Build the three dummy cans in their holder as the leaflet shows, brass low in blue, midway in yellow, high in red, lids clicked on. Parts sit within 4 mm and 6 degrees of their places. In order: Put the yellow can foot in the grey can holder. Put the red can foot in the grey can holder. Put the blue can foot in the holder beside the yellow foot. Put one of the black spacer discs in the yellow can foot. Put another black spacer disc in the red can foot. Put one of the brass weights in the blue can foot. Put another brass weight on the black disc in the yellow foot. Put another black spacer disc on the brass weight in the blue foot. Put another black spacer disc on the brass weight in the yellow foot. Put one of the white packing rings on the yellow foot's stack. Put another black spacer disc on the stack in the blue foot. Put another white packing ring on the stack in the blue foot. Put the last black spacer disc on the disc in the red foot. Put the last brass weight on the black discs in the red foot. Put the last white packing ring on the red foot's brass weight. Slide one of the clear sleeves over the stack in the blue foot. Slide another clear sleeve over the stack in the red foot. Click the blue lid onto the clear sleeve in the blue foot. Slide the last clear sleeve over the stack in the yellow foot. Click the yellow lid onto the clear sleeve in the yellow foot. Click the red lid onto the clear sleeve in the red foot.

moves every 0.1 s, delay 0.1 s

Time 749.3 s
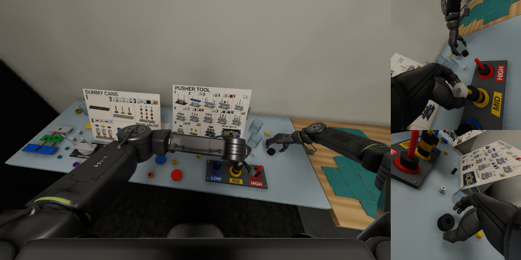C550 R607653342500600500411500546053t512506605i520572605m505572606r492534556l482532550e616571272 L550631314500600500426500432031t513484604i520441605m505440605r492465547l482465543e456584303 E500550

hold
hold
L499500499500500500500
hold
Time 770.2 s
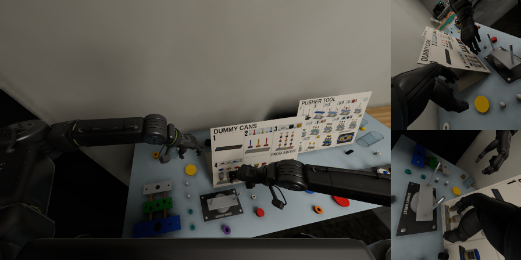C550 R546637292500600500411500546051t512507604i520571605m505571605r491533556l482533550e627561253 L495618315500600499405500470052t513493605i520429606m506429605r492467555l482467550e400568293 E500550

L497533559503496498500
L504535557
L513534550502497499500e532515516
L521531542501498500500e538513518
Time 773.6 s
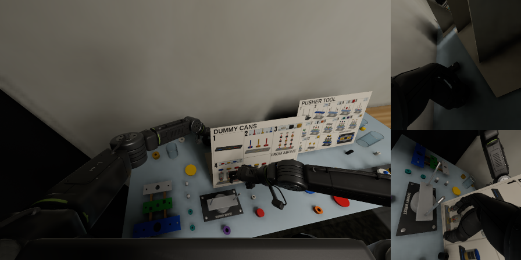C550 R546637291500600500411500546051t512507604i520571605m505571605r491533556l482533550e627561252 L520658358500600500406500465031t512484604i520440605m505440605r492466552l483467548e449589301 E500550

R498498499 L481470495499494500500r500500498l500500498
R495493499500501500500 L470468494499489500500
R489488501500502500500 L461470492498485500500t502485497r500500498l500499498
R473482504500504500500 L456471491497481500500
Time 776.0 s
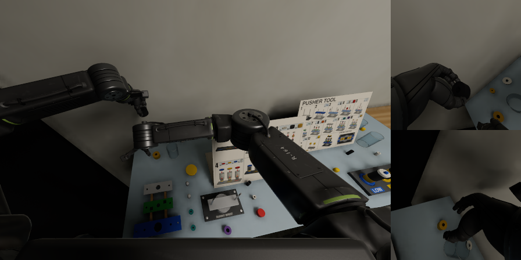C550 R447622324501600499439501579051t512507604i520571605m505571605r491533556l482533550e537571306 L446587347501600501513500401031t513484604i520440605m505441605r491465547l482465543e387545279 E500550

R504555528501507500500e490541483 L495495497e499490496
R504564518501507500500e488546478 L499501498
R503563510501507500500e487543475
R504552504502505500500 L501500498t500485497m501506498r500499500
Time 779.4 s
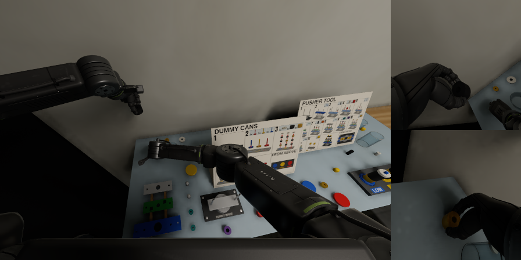C550 R448659337501600500450500586031t512517604i520561605m506561605r491533553l482533548e529594293 L444584346500600500517500401031t513484604i520440605m506441605r491464547l482465543e386540277 E500550

Rr500500498l500500498
hold
R501496499t501515497r500500498l500500498
R501490499
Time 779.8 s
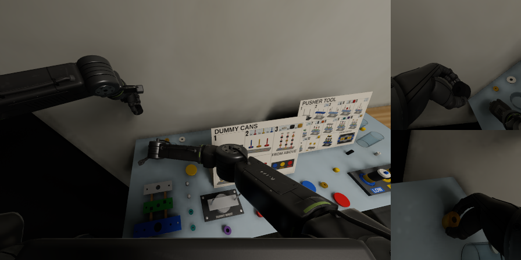C550 R448659337501600500450500586031t512517604i520560605m505560605r492533551l482533546e529594293 L444584346500600500517500401031t514484604i520440605m506441605r491464547l482465543e386540277 E500550

R503478499500499500500r500501498l500501498
R505462500500497500500 Lt500484496
R511448501500495500500e522478520
R519440504500494500500r500501499l500501499e530473523
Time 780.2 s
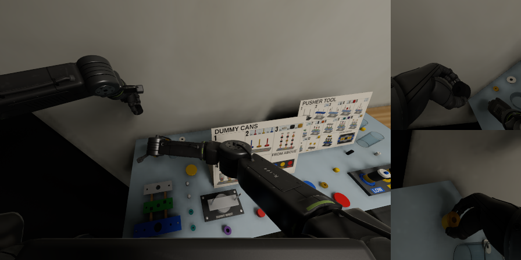C550 R449651337501600500448500585031t512516604i520560605m505560605r492534549l482534544e532592296 L444584346500600500517500401031t514484604i520440605m506441605r491464547l482465543e386540277 E500550

R528437506500493500500e537471523 L504498499
R536439508499493500500e543472520 L508497499500503500500
R543443510499492500500e547472517 L517495499500507500500e506489505
R548447511499492500500m501494498r500501499e550473513 L528493498500512500500e511481508
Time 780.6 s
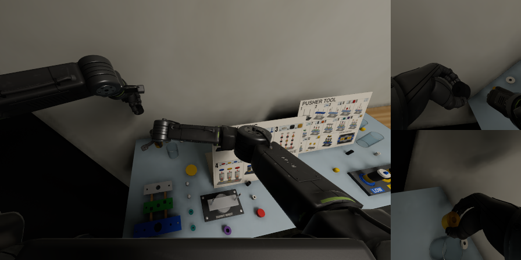C550 R458631339500600500441500581031t512516604i520560605m505560605r492535548l482535543e544584303 L445584346500600500515500401031t513484604i520440605m506441605r491464547l482465543e387540277 E500550

R552451513500492500500e551474509 L539492498500517500500e516478513
R556455513500492500500e552475504 L546493498500520500500e519483517
R558458514500493500500 L548495499500521500500
R560461515499493500500 L547498499501520500500
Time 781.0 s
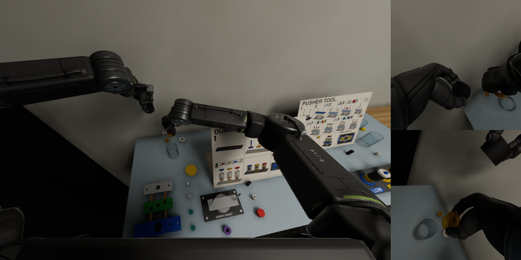C550 R475615344500600501434500575031t512516604i520560605m506560605r492536547l482535543e562575307 L458582346500600500495500400031t513484604i520440605m506441605r491464547l482465543e391534281 E500550

R560462515499493499500 L539503498501516499500
R561463515499492499500 L528508498500510499500
R561463515500492500500 L516508498
R561464515500492500500
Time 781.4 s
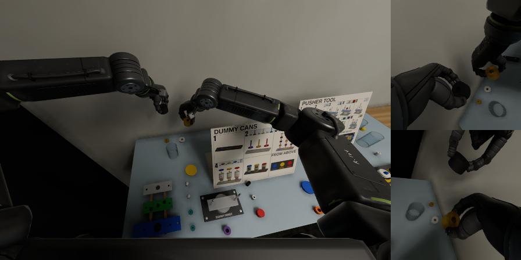C551 R495602349501600500428500569031t512516604i520560605m506560605r492536547l482535543e579568304 L470583346500600500478500402031t513484604i520440605m506441605r491464547l482465543e397533287 E500550

R561464515500493500500
R561465515500493500500e534481484 L501500498
R560467515500493500500
R558470514500493500500
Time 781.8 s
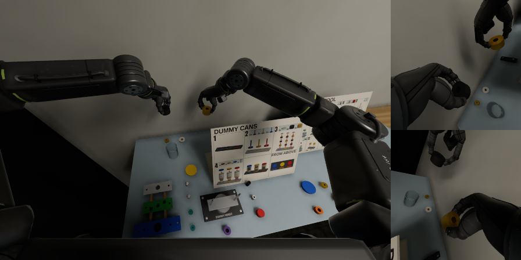C550 R516591354500600500422500563031t512516604i520560605m506560605r492536547l482535543e592562299 L471584345500600500478500403031t513484604i520440605m506441605r491464547l482465543e397533288 E500550

R550477512500494500500
R537487509
R522494505
R510498502
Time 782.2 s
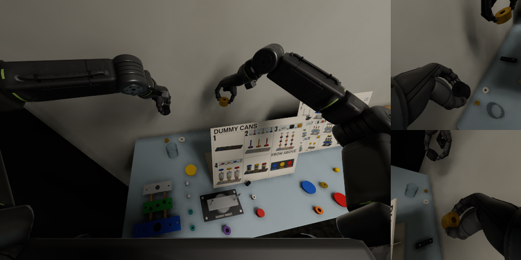C550 R531584359500600500418500558031t512516604i520560605m506560605r492536547l482535543e600559294 L471584345500600500478500403031t513484604i520440605m506441605r491464547l482465543e397533288 E500550

hold
hold
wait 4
R498499498 L499499499
L498499499
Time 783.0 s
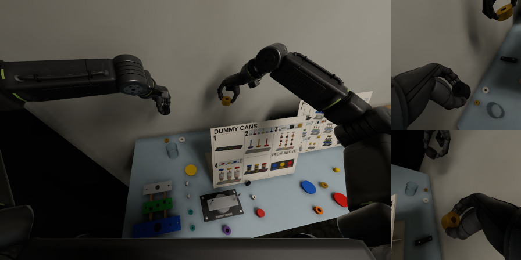C550 R533584359500600500418500558031t512516604i520560605m506560605r492536547l482535543e601559293 L471584345500600500478500403031t513484604i520440605m506441605r491464547l482465543e397533288 E500550

hold
hold
hold
hold
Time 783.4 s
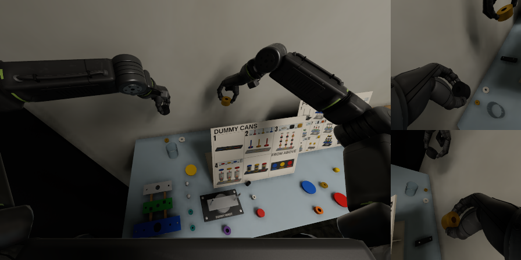C550 R533584359500600500418500558031t512516604i520560605m506560605r492536547l482535543e601559293 L470584346500600500478500403031t513484604i520440605m506441605r491464547l482465543e397533288 E500550

B501498499
B502493494
B505486488
B508479482
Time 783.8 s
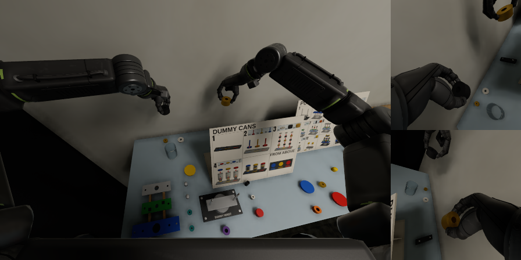C550 R533584359501600500418500558031t512516604i520560605m506560605r492536547l482535543e601559294 L471584346501600500478500403031t513484604i520440605m506441605r491464547l482465543e397533287 E500550

B510472476
B512465470
R503499498 B514458464
B516452460
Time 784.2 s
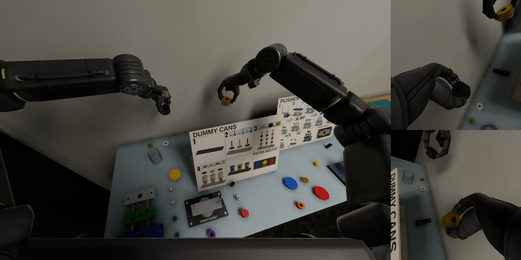C550 R533584359500600500418500558031t512516604i520560605m506560605r492536547l482535543e598559294 L471584346500600500478500403031t513484604i520440605m506441605r491464547l482465543e395533286 E500550

B517447456
B518443451
B519439448
B520436446
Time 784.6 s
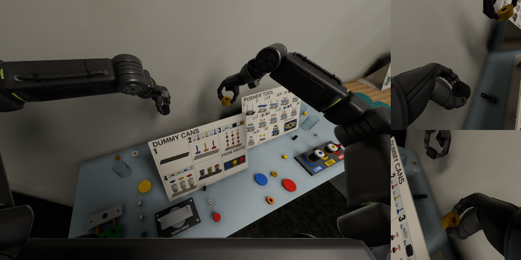C551 R533584359500600500418500558031t512516604i520560605m506560605r492536547l482535543e597559294 L471584346500600500478500403031t513484604i520440605m506441605r491464547l482465543e393533284 E500550

B521434444
B521433443
B521432442
B521432442
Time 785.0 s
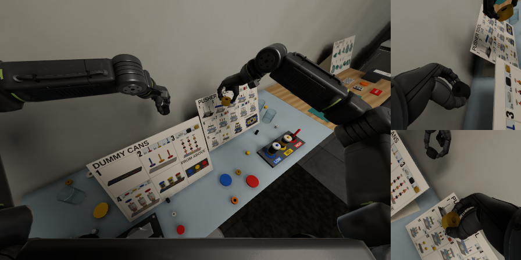C551 R533584359500600500418500558031t512516604i520560605m506560605r492536547l482535543e596559293 L470584345500600500478500403031t513484604i520440605m506441605r491464547l482465543e392533283 E500550

B521433444
Ri500493499m499493498 B521435446
B520439448
B518442451
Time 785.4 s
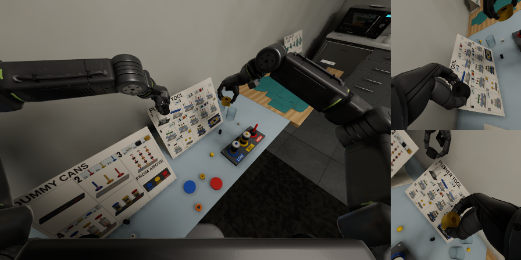C551 R533584359500600500418500558031t512517604i520560605m505560605r492536547l482535543e596559293 L470584345500600500478500403031t513484604i520440605m506441605r491464547l482465543e392533284 E500550

B517446454
L498499497501500500500 B516452459
B514458464
B512463469
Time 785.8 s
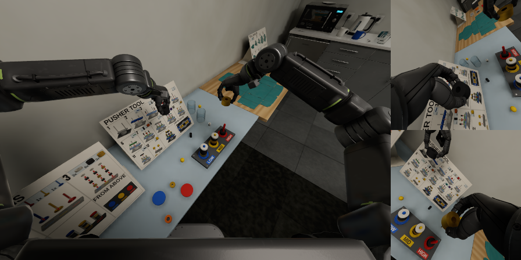C551 R533584359500600500418500558031t512517604i521560605m505560605r492536547l482535543e597559293 L470584345500600500478500403031t513484604i520440605m506441605r491464547l482465543e393533285 E500550

B510470474
B508477480
B506484486
B503492493
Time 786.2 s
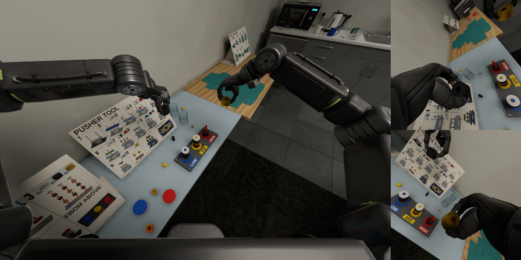C551 R532584359500600500418500558031t512517604i521560605m505560605r492536547l482535543e598559293 L470584345500600500478500403031t513484604i520440605m506441605r491464547l482465543e394533286 E500550

hold
hold
hold
hold
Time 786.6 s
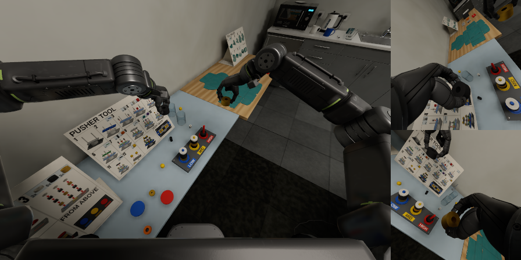C550 R533584359500600500418500557031t512517604i521560605m505560605r492536547l482535543e601559294 L470584346500600500478500403031t513484604i520440605m506441605r491464547l482465543e397534288 E500550

hold
hold
hold
hold
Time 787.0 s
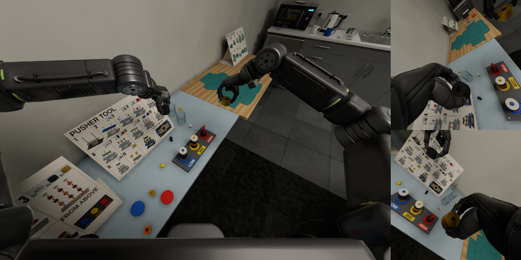C551 R533584359500600500418500558031t512517604i521560605m505560605r492536547l482535543e600559293 L470584346500600500478500403031t513484604i520440605m506441605r491464547l482465543e397533288 E500550

hold
hold
hold
L504503501500501500500
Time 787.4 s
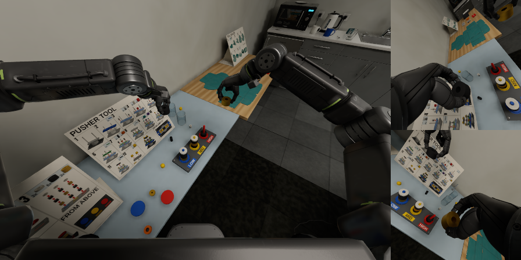C550 R533584359500600500418500558031t512517604i521560605m505560605r492536547l482535543e601559293 L470584346500600500478500403031t513484604i520440605m506441605r491464547l482465543e397533288 E500550

L510507504500502500500
L519516510500505500500
L527525515500507500500
L535534519500509500500
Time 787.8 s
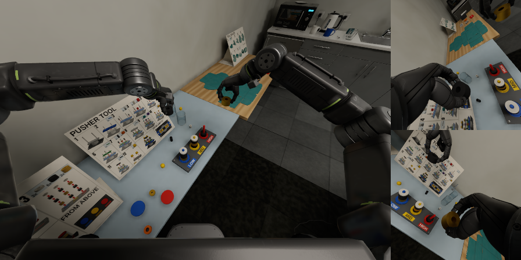C550 R533584359500600500418500558031t512517604i521560605m505560605r492536547l482535543e601559294 L474587348500600500474500403031t513484604i520440605m506441605r491464547l482465543e400534290 E500550

L539539522501510500500
L541541523501510500500e540520528
L542542523501511500500
L542543523501511499500
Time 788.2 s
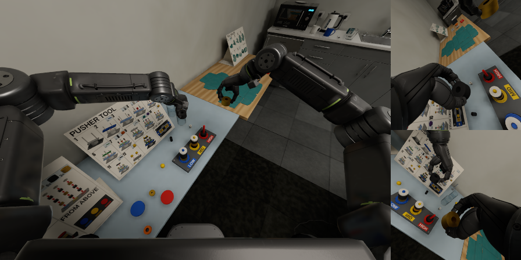C551 R533584359500600500418500558031t512517604i521560605m505560605r492536547l482535543e601559293 L488601356499600500463499407031t513484604i520440605m506441605r491464547l482465543e411540299 E500550

L541543523501511499500
L540544522501511499500
L539544522501511499500
L537543520501510499500
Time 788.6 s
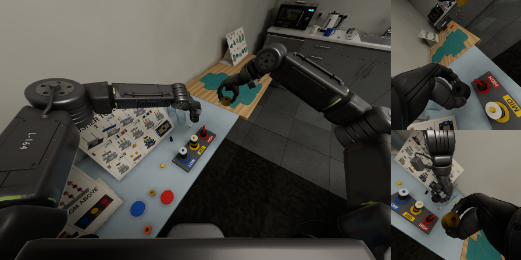C551 R533584359500600500418500558031t512517604i521560605m505560605r492536547l482535543e601559293 L502616364500600499451499413031t513484604i520440605m506441605r491464547l482465543e425550307 E500550

L532540518501509500500e545529506
L523532512
L514523507
L506512502
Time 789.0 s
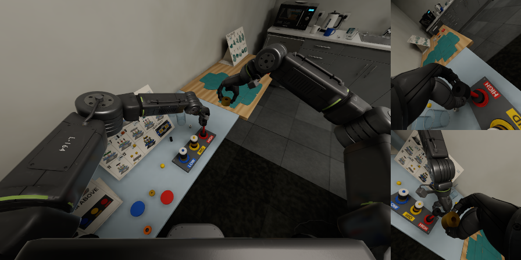C551 R533584359500600500418500558031t512517604i521560605m505560605r492536547l482535543e600559293 L512629370499600499443499418031t513484604i520440605m506441605r491464547l482465543e440560309 E500550

L501505500
hold
L499500499501500499500
hold
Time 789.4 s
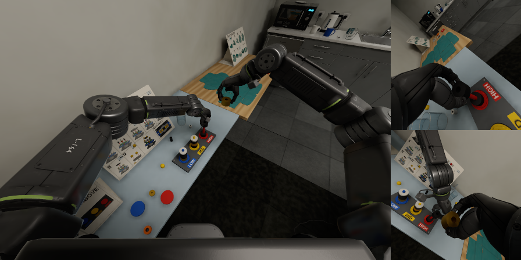C551 R533584359500600500418500558031t512517604i521560605m505560605r492536547l482535543e601559293 L513631371499600500443499418031t513484604i520440605m506441605r491464547l482465543e443562309 E500550

hold
L499499498
L498499498
L497501498
L496504498
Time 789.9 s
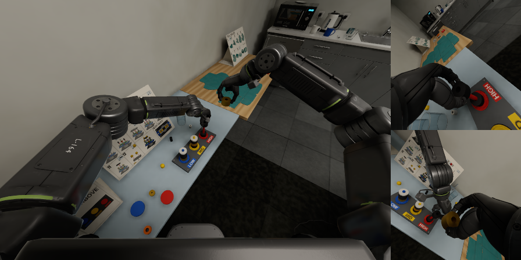C551 R533584359500600500418500558031t512517604i521560605m505560605r492536547l482535543e601559293 L513631371500600500443500418031t513484604i520440605m506441605r491464547l482465543e442562309 E500550

L497509498
Ri498492499m500494499 L498517498
L499529498
L499535498
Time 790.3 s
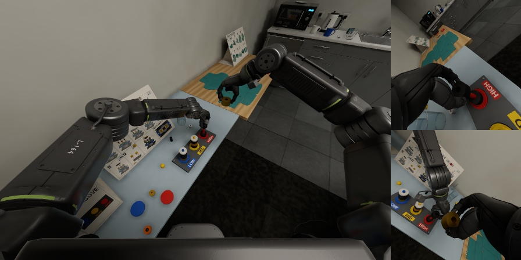C551 R533584359500600500418500558031t512517604i520561606m505560606r492536547l482535543e601559293 L512636371500600500443500418031t513484604i520440605m506441605r491464547l482465543e442564309 E500550

L499534498500500500500
L499526498
L499517498
L499510498
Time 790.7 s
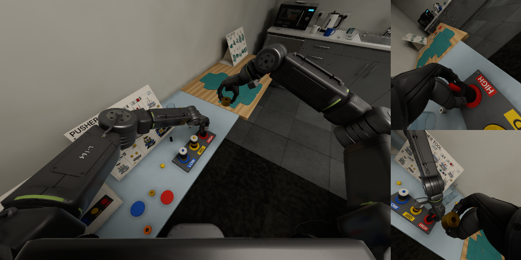C551 R533584359500600500418500558031t512517604i520561606m505560606r492536547l482535543e601559293 L513647371500600500443500418031t513484604i520440605m506441605r491464547l482465543e446572308 E500550

hold
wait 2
L499499499t501488498i498506499m500505499
Lt500496500i499502500m500502500
L499498498t500501500i500499500m500499500
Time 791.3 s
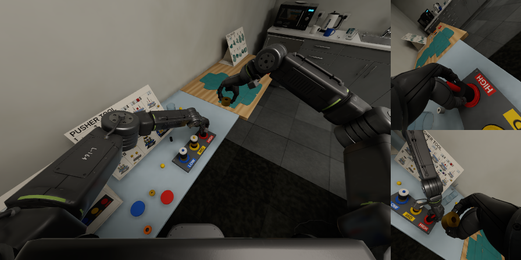C550 R533584359500600500418500558031t512517604i520561606m505560606r492536547l482535543e601559293 L513648371500600500443500418031t513484604i520440605m506441605r491464547l482465543e447574307 E500550

L499496498t500501500i501499500m500499500
L499492498t500501500i501498500m500498500
L499485498t500502500i500498500m500497500e498489503
L499471498t500505500i500494500m500493500r500501501l500500501
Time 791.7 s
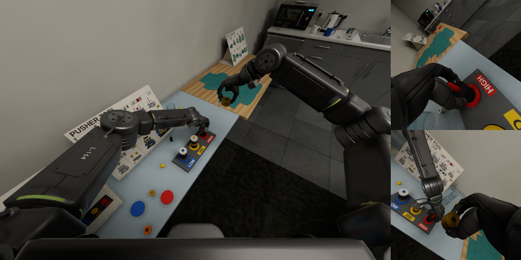C551 R533584359500600500418500558031t512517604i520561606m505560606r492536547l482535543e601559293 L513647371500600500443500418035t513486604i521438605m506439605r491464547l482465543e446573307 E500550

L498457498500499500500t500510500i500489500m500488500r500501504l500501503
L494448495500494500500t500514500i500485500m500485500r500501503
R498499499 L490444490500488500500t500512500i499487500m500487500l501501504e481463504
R496504500 L483444484500482500500r500502503l501501503
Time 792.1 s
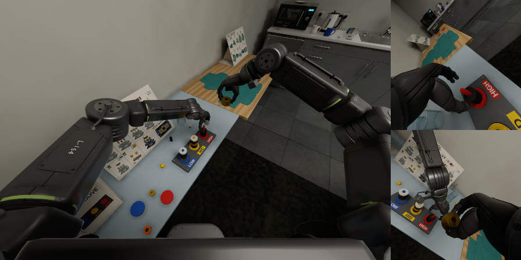C551 R533584359500600500418500558031t512517604i520561606m505560606r492536547l482535543e601559293 L512633371500600500446500416061t513498605i521424606m506424606r491465551l482466546e442564309 E500550

R492511502 L477445479500479500500l500501503
R486525506t500515497i499491498m500493498 L473447475499477500500r500501503
R480539510 L471448473499476500500
R475551513 L469449472499476500500e474467491
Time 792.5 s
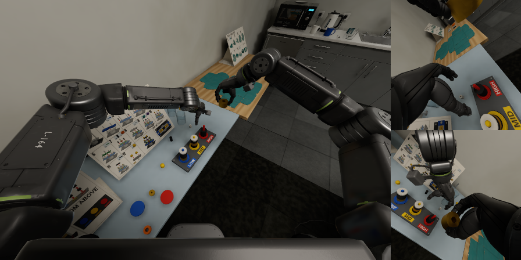C550 R530589361500600500418500557031t512517604i520560606m505560606r492536547l482535543e599560294 L505614364500600501468501405071t513503605i520419606m506419605r492467554l482468549e432551309 E500550

R472558514 L469450472499476501500r500499501l501500501e478466490
R471561515 L468451471499476501500e482460488
R472562514 L469452470499477501500e486451484
R474561513 L470456471499478501500e490446481
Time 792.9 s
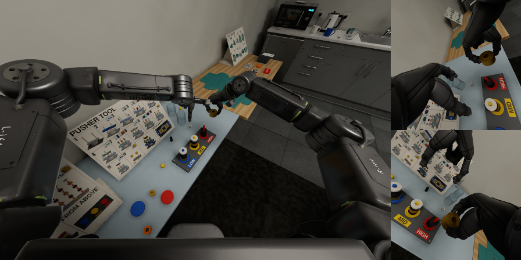C551 R521610366500600499418501557031t511517604i520560606m505560606r492536547l482535543e591569298 L494598355500600501496501400071t513503605i520419606m506419605r492466555l482468550e424539305 E500550

R478557511 L472462474499481501500e494448479
R484545508501500500500 L478475479499487501500e496461482
R490531504 L485487486e496476487
R495517502 L491495492e498489494
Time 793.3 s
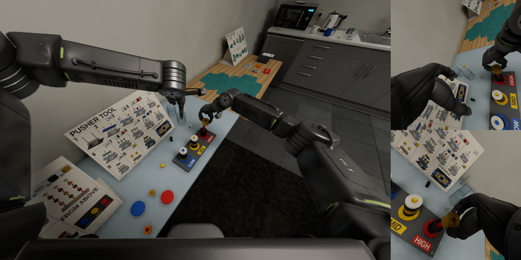C550 R514628370500600499418501557031t511517604i520560606m505560606r492536547l482535543e581578301 L486586347500600501516501401071t513503605i520419606m506419605r492466555l482467550e420522298 E500550

L496498496
hold
Rt503515497i499492498
hold
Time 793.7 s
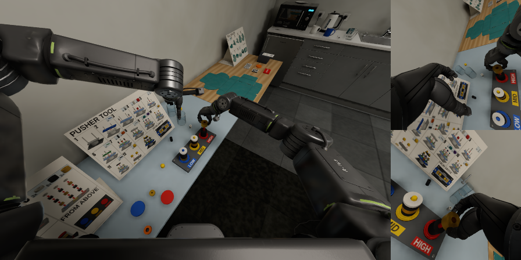C551 R513631371500600500418500557031t511517604i520560606m505560606r492536547l482535543e579580301 L484586345500600500517500401071t513503605i520419606m506419605r492466555l482467550e419519296 E500550

hold
R499501498
R499505498
R499513498
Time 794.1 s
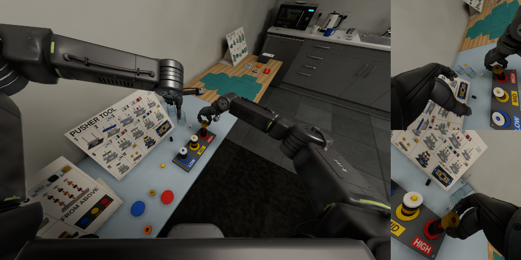C551 R513632371500600500418500557031t512517604i520560606m505560606r492536547l482535543e579580301 L484586346500600500517500401071t513503605i520419606m506419605r492466555l482467550e419519296 E500550

R500520499
R500523499
R500523499
R499517498
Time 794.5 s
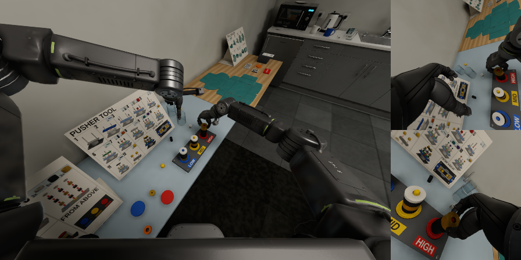C551 R513639371500600500418500557031t512517604i520560606m505560606r492536547l482535543e577583300 L484586346500600500517500401071t513503605i520419606m506419605r492466555l482467550e419519296 E500550

R500511498
R500505498
hold
hold
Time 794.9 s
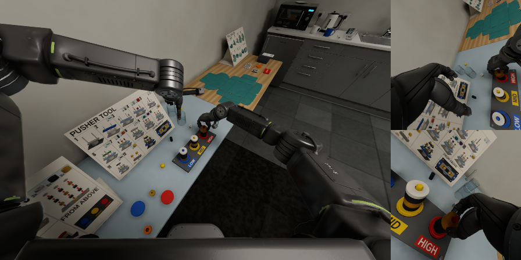C550 R513643371500600500418500557031t512517604i520560605m505560606r492536547l482535543e576585300 L484586346500600500517500401071t513503605i520419606m506419605r492466555l482467550e420519296 E500550

hold
Rt500511498i499494499m500495498
Rt500504500i500498500m500498500
R500499499t500499500i500501500m500501500
R500497499t500499500i500501500m500501500
R500492499t500499500i500502500m500502500
R500484498t500498500i500503500m500503500
